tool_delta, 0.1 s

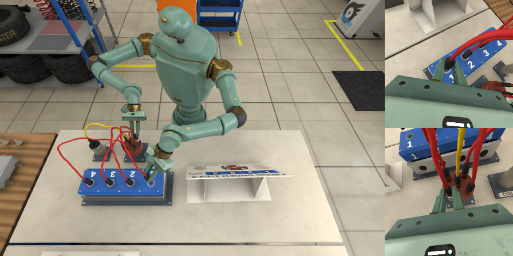R -289 803 472, -1 69 -72, -100 -2 0, 15. L -173 726 227, -49 72 -49, -71 0 71, 20. Base. Camera 957, 0 84 54, 100 -1 0

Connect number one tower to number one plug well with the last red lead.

R495500506500499500485 L500500500500500500480
